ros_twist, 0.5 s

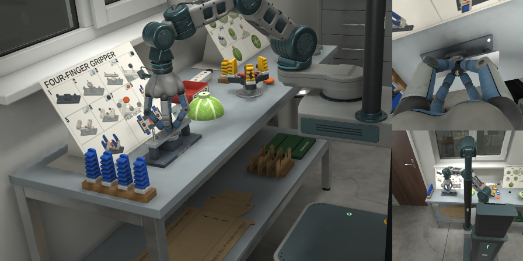R 458 430 87, 0 0 -100, -87 -49 0, 25, tips 0 -22 158, 21 0 158, 0 22 158, -22 0 158. Base. Camera -386 1677 706, 47 -79 -40, -87 -48 -9

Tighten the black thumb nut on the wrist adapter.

twist: {linear: {x: 0.000, y: 0.000, z: 0.000}, angular: {x: 0.00, y: 0.00, z: -0.07}}
gripper: {position: 0.006}
thumb: {thumb_x: 0.000, thumb_y: 0.030, thumb_z: -0.018}
index: {index_x: -0.044, index_y: 0.000, index_z: -0.032}
middle: {middle_x: 0.000, middle_y: -0.048, middle_z: -0.030}
ring: {ring_x: 0.050, ring_y: 0.000, ring_z: -0.033}
cmd_vel: {linear: {x: 0.000, y: 0.000}, angular: {z: 0.000}}
